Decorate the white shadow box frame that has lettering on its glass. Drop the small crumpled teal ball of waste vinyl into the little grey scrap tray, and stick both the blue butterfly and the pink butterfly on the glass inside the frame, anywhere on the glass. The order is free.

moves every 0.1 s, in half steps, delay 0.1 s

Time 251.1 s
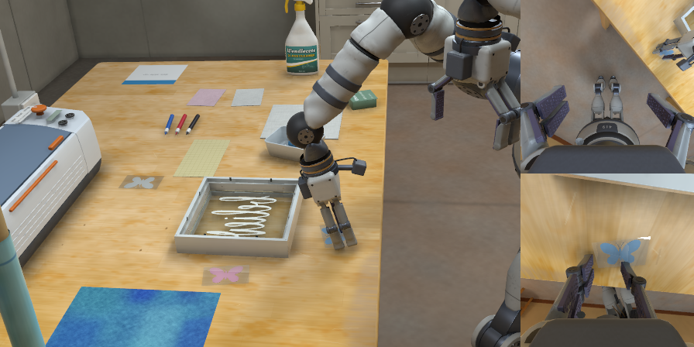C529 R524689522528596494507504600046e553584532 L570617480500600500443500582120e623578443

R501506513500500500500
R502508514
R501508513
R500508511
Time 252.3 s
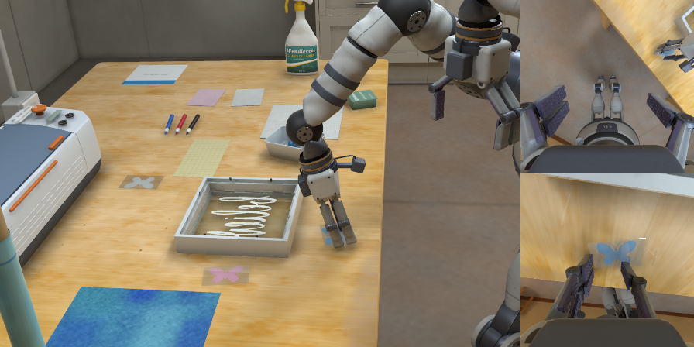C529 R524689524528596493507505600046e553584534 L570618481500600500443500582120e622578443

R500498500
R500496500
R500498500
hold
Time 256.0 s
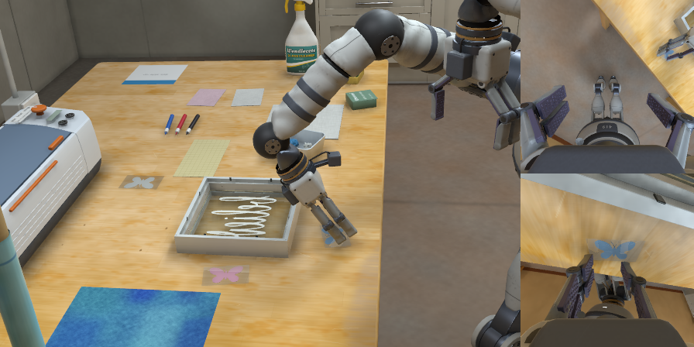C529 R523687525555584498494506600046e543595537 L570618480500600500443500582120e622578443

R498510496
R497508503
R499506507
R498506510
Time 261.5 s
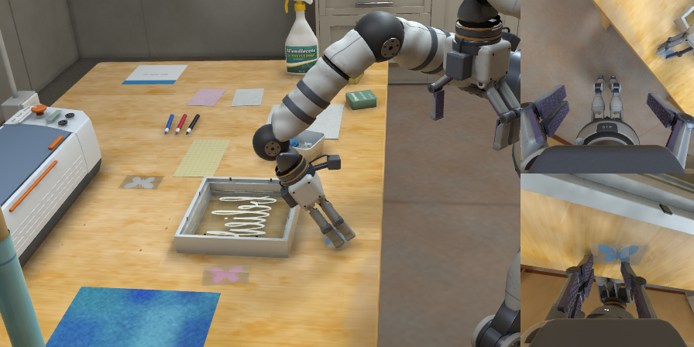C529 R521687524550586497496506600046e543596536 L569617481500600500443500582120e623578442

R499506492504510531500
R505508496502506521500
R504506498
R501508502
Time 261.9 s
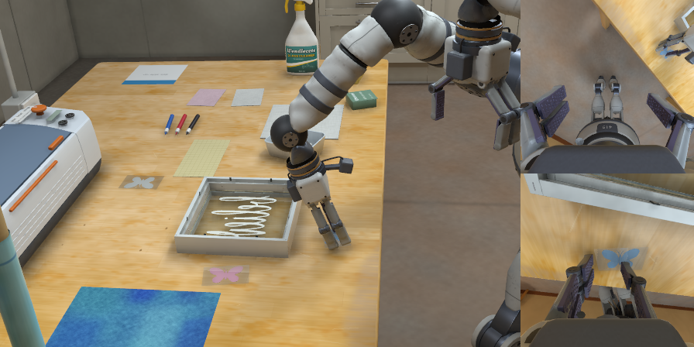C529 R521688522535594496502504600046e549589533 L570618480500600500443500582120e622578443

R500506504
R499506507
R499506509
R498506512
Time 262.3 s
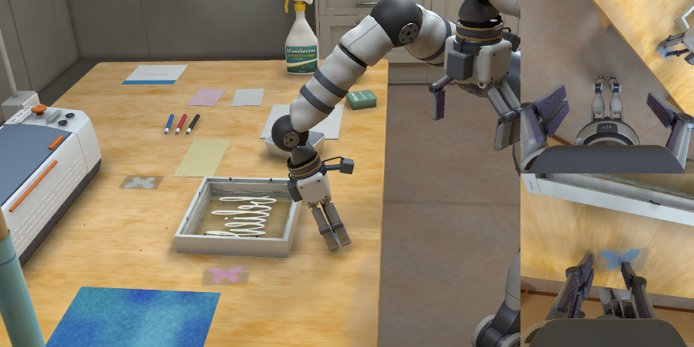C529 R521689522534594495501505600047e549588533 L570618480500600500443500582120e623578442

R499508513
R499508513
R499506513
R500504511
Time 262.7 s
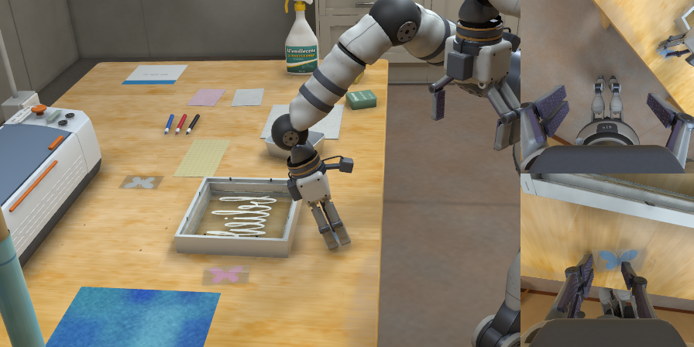C529 R520689523534594494501506600048e549588534 L570618480500600500443500582120e623578442

R501504506
R501502506
R501500506
hold
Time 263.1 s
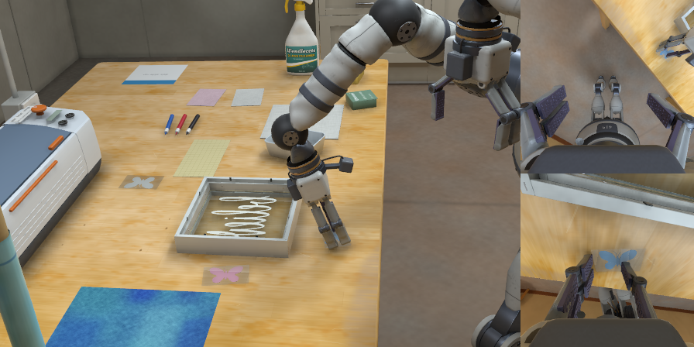C529 R520689523534594495501505600047e549588534 L570618480500600500443500582120e623578442

hold
hold
R501498506
hold
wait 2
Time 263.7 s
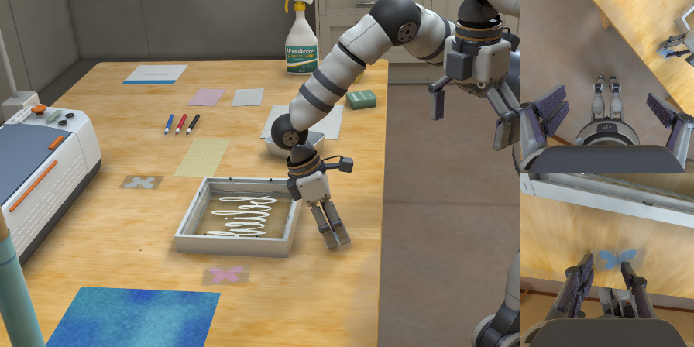C529 R520689523534594495501505600047e549588534 L569618480500600500443500582120e623578442

hold
R500500500
hold
hold
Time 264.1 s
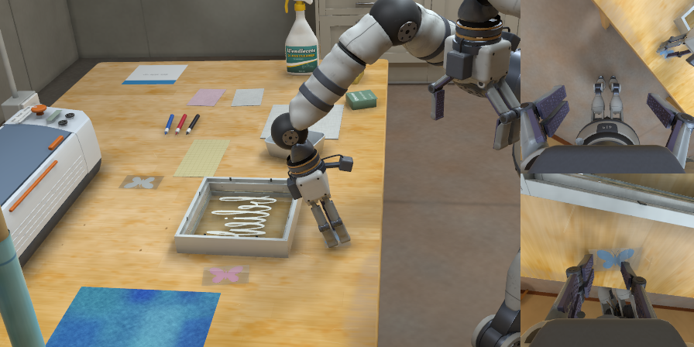C529 R520688524534594496501504600046e549588534 L570617481500600500443500582120e623578442

hold
R501498497
R501496493
R501500491
R499504494
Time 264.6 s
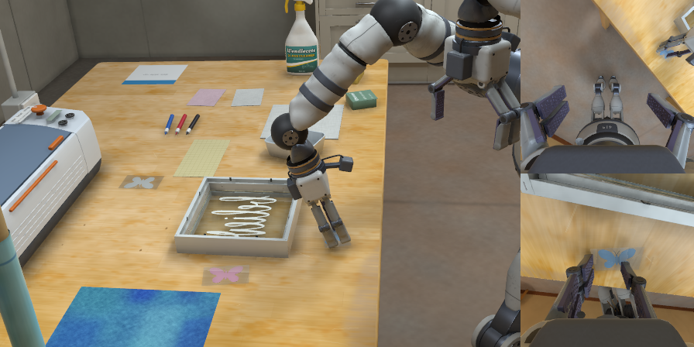C529 R521688523535594496501504600046e549588533 L570618480500600500443500582120e623578442

R499508498
R499508503
R498508505
R499508509
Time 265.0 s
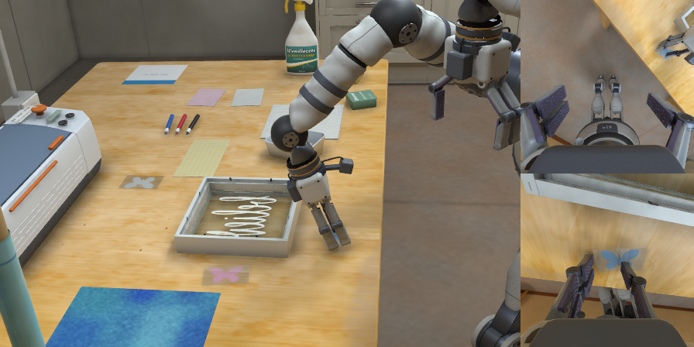C529 R520689523535594496501504600046e549588533 L570617481500600500443500582120e623578442

R498506512
R498506512
hold
R499506509
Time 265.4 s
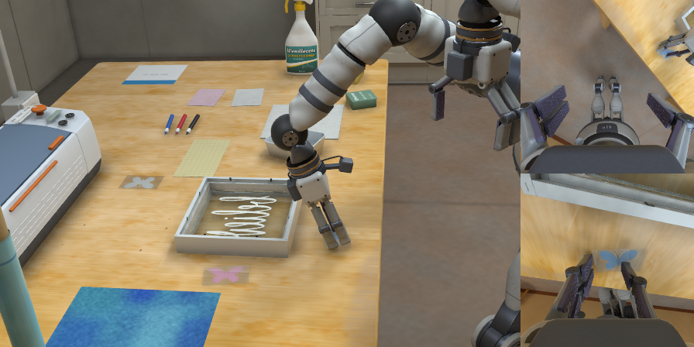C529 R520689523534594495501505600047e549588534 L570618480500600500443500582120e623578442

R499504509
R501504506
R500502504
R502500504
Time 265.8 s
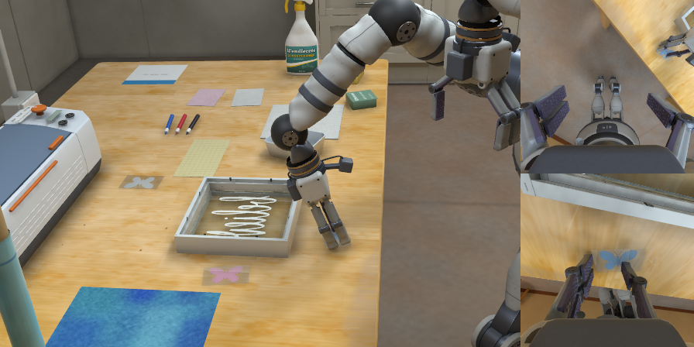C529 R520689523534594495501505600047e549588534 L570618480500600500443500582120e623578442

hold
hold
R500500504
hold
R500498504
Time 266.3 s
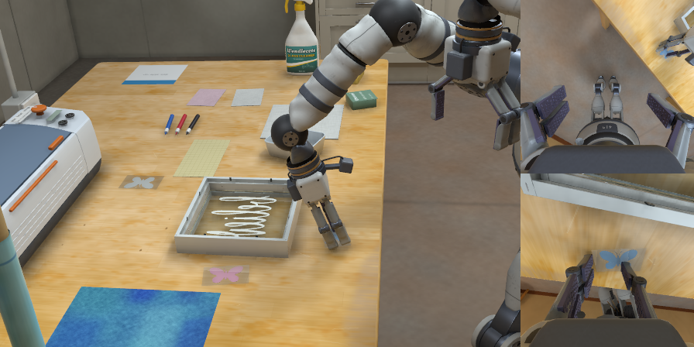C529 R520689523534594495501504600047e549588534 L570618480500600500443500582120e623578443

hold
hold
hold
hold
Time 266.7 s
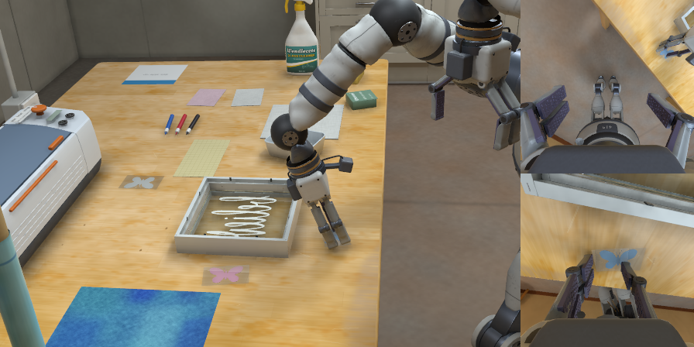C529 R520688523534594495501504600047e549588534 L570617480500600500443500582120e623578443

hold
R498500505
hold
hold
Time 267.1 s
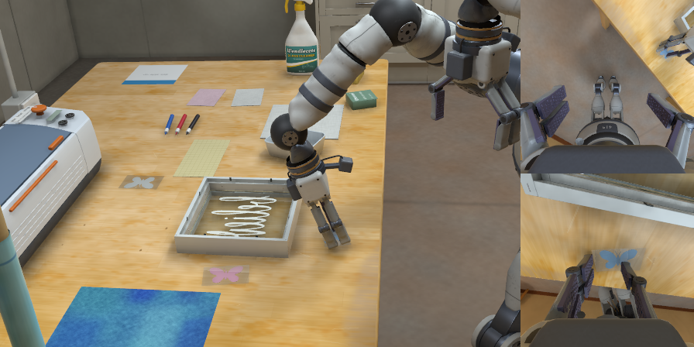C529 R520688523535594496501504600047e549588534 L570618480500600500443500582120e623578442

hold
R500500504
hold
hold
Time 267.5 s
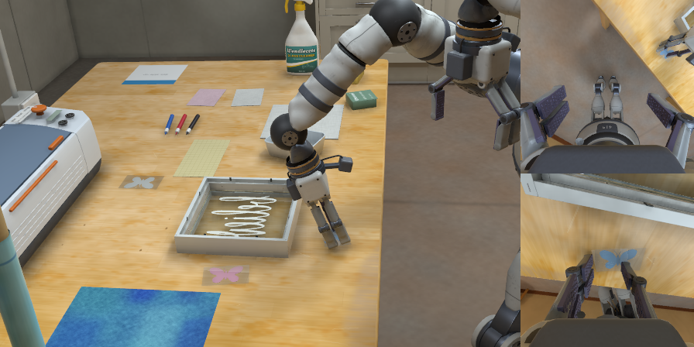C529 R520688523535594496501504600046e549588534 L570618480500600500443500582120e623578442

hold
R500500504
hold
hold
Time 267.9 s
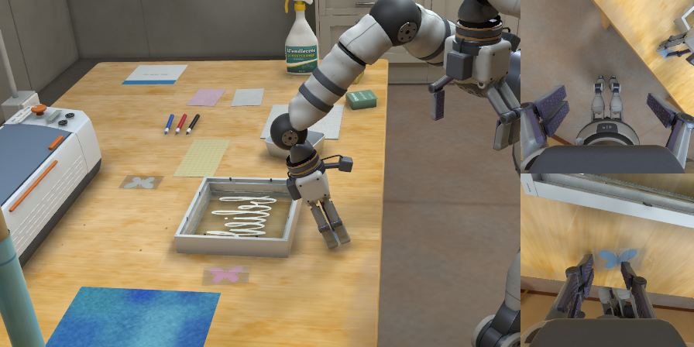C529 R520688523535594496501504600047e549588534 L570618480500600500443500582120e623578442

R499500507
hold
hold
R499500507
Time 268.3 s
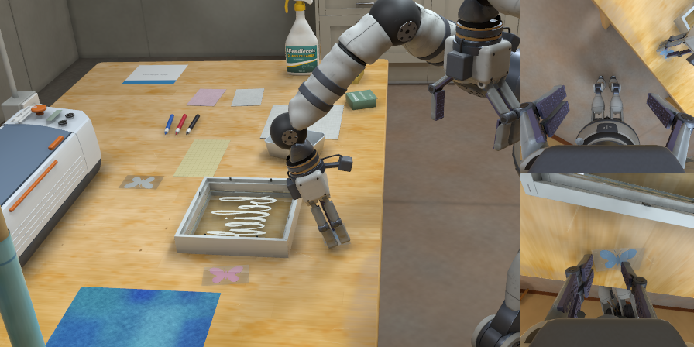C529 R520688523535594495501505600047e549588534 L570618480500600500443500582120e623578442

hold
hold
hold
R502502506503502507500
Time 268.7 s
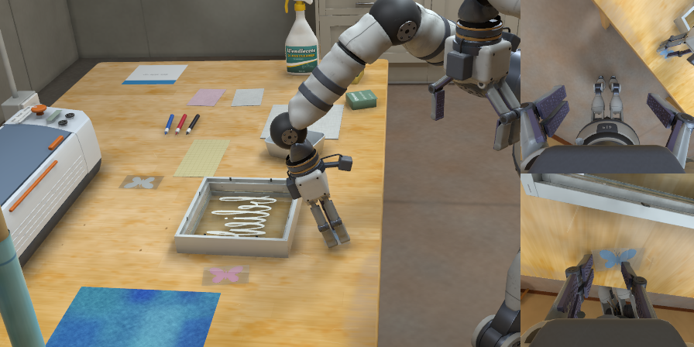C529 R520688524535594495501505600047e549588534 L570618480500600500443500582120e623578442

R504502505504502516500
hold
hold
hold
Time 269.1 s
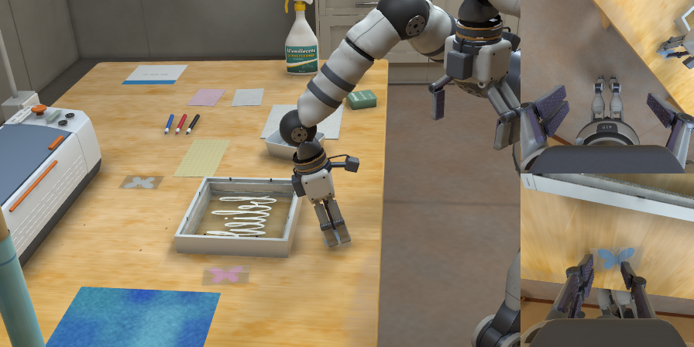C529 R521688524528596497502503600046e552585533 L570617480500600500443500582120e623578443

hold
hold
R500500496500500496500
R499500492499500492500
R499502492498500490500
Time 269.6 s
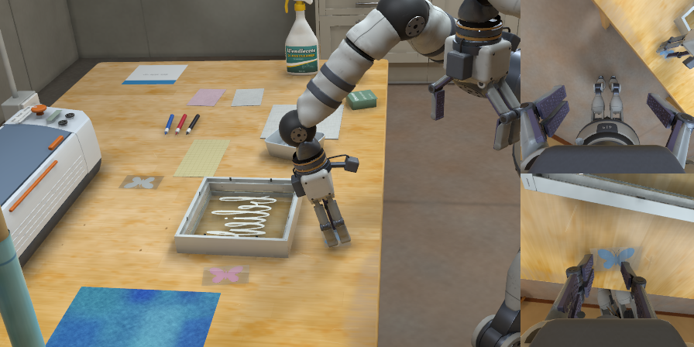C529 R521688524529596497502503600046e552586533 L570617481500600500443500582120e623578442

R498504494499500492500
R498508496
R498508501
R498506505
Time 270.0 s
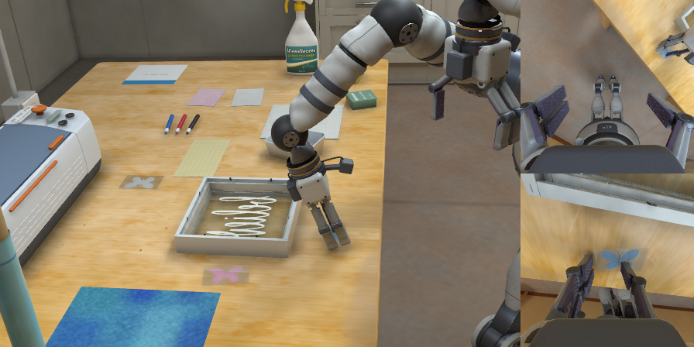C529 R520689523534594496502503600046e549588533 L570617481500600500443500582120e623578442

R499506509
R500506511502500499500
R501506513
hold
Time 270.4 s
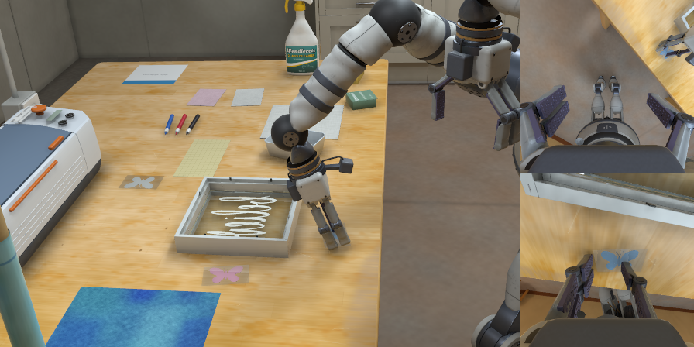C529 R520689523534594495501505600047e549588534 L570618480500600500443500582120e623578442

hold
hold
R502504506
R502502504
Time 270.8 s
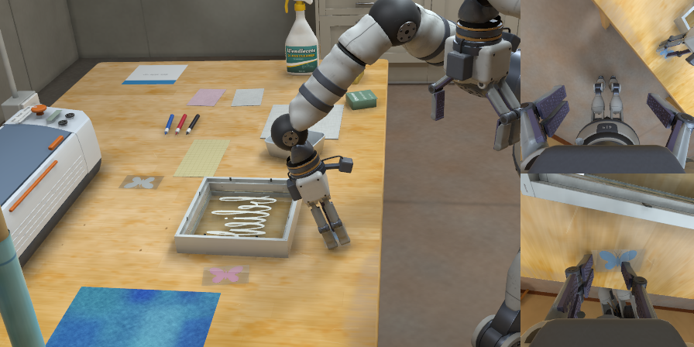C529 R520689523534594495501505600047e549588534 L570618480500600500443500582120e623578442

R502500504
R503500503
hold
R503498503
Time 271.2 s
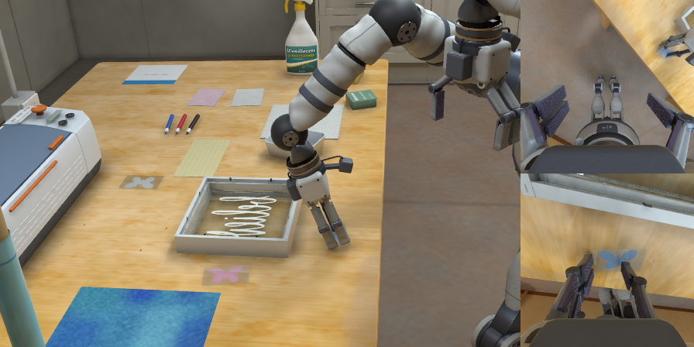C529 R520689523534594496501504600047e549588534 L569618480500600500443500582120e623578442

R502498504
R502498504
hold
R500498500
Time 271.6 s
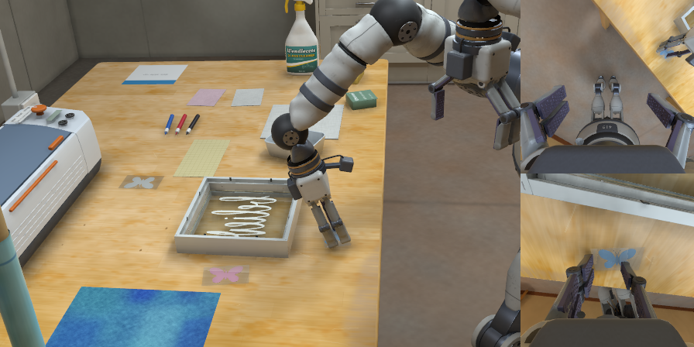C529 R521688524534594496501503600046e549588534 L570617481500600500443500582120e623578443

hold
hold
hold
R501500497
R499500494
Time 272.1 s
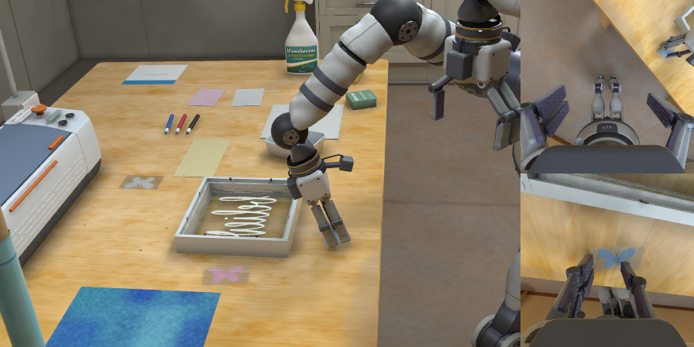C529 R521688524534594496501503600046e549588534 L570618481500600500443500582120e623578442

R499502492
R499506494
R501508497
R501506502
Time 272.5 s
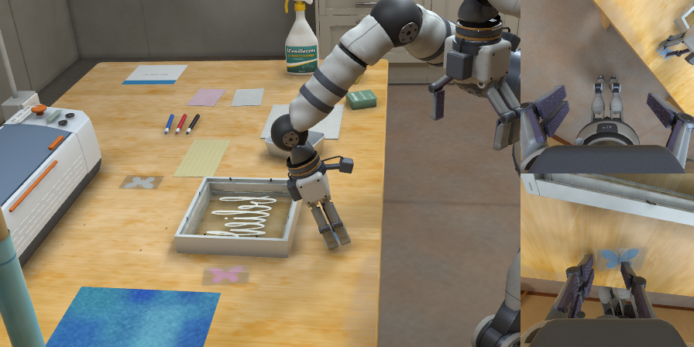C529 R520688523535594497501503600046e549588533 L570618480500600500443500582120e623578442

R501506506
R500506511
R500506511
R501506513
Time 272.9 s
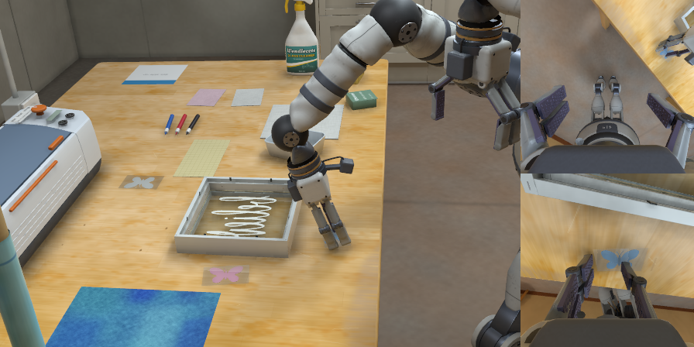C529 R520689523534594496501504600047e549588534 L570618480500600500443500582120e623578442

R500506511
R500506511
R501506508
R501504506
